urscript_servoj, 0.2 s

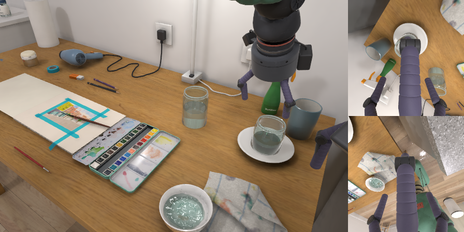R joints -8 24 14 88 -23 59 21, 551 -157 218, 0 0 -100, 0 -100 0, 102. L joints -15 60 0 58 -26 49 -77, 763 13 181, 35 -8 -94, -91 21 -35, 102. Torso joints 155. Camera 246 -65 474, 68 45 -58, 55 -83 0
servoj([-0.1376, 0.4168, 0.2426, 1.5443, -0.4096, 1.0250, 0.3676]) # right
rq_move(0) # right
servoj([-0.2587, 1.0444, -0.0036, 1.0075, -0.4538, 0.8523, -1.3404]) # left
rq_move(1) # left
set_torso([0.155])

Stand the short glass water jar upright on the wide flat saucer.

halt
